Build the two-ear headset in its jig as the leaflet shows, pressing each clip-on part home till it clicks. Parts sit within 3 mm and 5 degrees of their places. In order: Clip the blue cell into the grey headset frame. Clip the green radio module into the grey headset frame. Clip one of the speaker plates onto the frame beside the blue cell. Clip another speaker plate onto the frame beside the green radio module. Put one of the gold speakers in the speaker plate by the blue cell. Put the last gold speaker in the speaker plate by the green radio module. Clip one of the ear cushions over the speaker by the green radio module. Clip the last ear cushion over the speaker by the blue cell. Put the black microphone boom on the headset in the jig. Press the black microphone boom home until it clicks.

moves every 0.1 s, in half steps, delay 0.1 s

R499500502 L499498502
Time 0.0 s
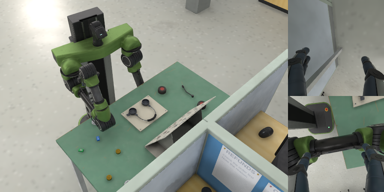C547 R421809545500600500555500416126t500425646i512574647m488574647e447835508 L588955564538588471455545577126t500575645i512426647m488426647e509911621

L493520505
L483554512503502503500
L471596523505504504500
L458624536506506505500
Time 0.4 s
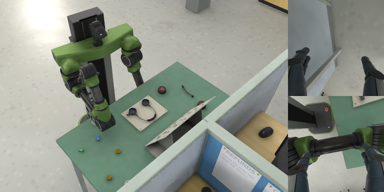C547 R421809545500600500554500416126t500425646i512574647m488574647e447835508 L586962565537589472455543578126t500575645i512426647m488426647e508911623

L450640549506506508500
L444644563506504508500
L441642576506502508500
L441636586506500508500
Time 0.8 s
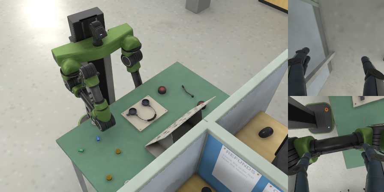C547 R421809545500600500554500416126t500425646i512574647m488574647e447835508 L578985575533591474455539581126t500575645i512426647m488426647e501914628

L436628595505498509500
L434620601505494509500
L430612608504490508500
L429602613504488508500
